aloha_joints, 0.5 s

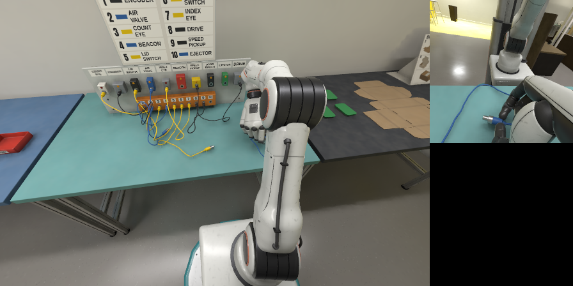R joints 10 28 85 -59 139 152, 479 -147 870, -15 -33 -93, -89 46 -2, 0, tips 24 50 155, 26 79 157, 9 64 89, -15 61 79, -31 59 72. Torso joints 343. Base. Head -8 49. Camera 19 145 1407, 65 -9 -75, -14 -99 0
[0.176, 0.485, 1.476, -1.037, 2.418, 2.651, 0.00, 0.024, 0.050, 0.155, 0.026, 0.079, 0.157, 0.009, 0.064, 0.089, -0.015, 0.061, 0.079, -0.031, 0.059, 0.072, 0.343, 0.000, 0.000, 0.000, -0.135, 0.849]

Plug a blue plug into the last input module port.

[0.041, 0.340, 1.639, -1.070, 2.272, 2.570, 0.00, 0.025, 0.060, 0.151, 0.028, 0.069, 0.152, 0.009, 0.065, 0.089, -0.015, 0.062, 0.079, -0.031, 0.059, 0.072, 0.343, 0.000, 0.000, 0.000, -0.133, 0.849]
